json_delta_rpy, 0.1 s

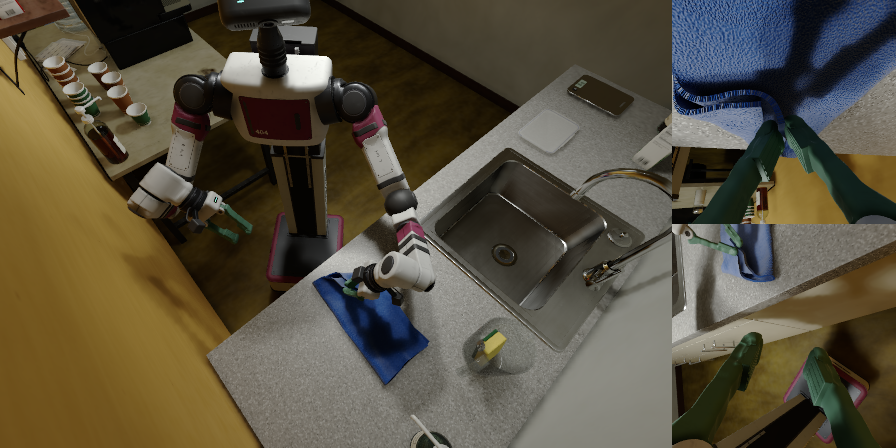R 400 -67 1076, 14 65 -75, 22 -76 -61, 38. L 484 222 958, -9 -46 -88, 98 -19 0, 3. Camera 786 197 1791, -51 -3 -86, -6 100 1

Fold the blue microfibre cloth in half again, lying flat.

{"left": {"grip": 0.06}}
